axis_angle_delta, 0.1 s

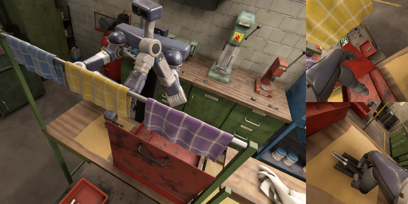R 439 15 13, 0 0 -100, 100 3 0, 8, tips 17 30 106, 18 64 108, 6 44 73, -10 39 64, -22 41 57. L 562 190 399, 0 0 -100, -100 0 0, 96, tips 15 12 123, 21 -106 124, 4 -106 125, -13 -107 122, -28 -104 102. Base. Camera 1013 450 873, -71 -24 -66, -44 89 15

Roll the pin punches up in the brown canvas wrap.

right position: 0.0 0.0 0.0; gripper: 0.8; thumb: 0.0 0.0 0.0; index: 0.0 0.0 0.0; middle: 0.0 0.0 0.0; ring: 0.0 0.1 0.2; little: 0.1 -0.2 0.2
left position: 0.0 0.0 0.0; rotation: 0.86 -0.50 0.06 0.1
base: 0.0 0.0 0.0
